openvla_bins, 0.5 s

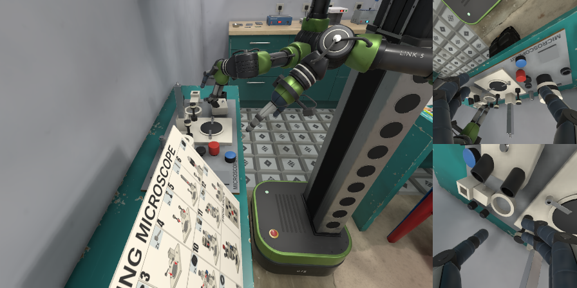R -44 -218 858, -54 46 70, 35 88 -31, 51, tips 0 -35 145, 12 33 146, -12 33 147. L 138 -76 605, -35 48 81, -68 46 -57, 109, tips 0 64 146, 12 -63 147, -12 -62 147. Base. Camera 1279, -2 -79 -62

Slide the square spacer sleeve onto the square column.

140 105 158 156 165 73 103 128 128 128 128 128 128 128 128 128 128 128 128 128 128 128 221 128 128 128 128 128 128 128 128 128 128 128 128
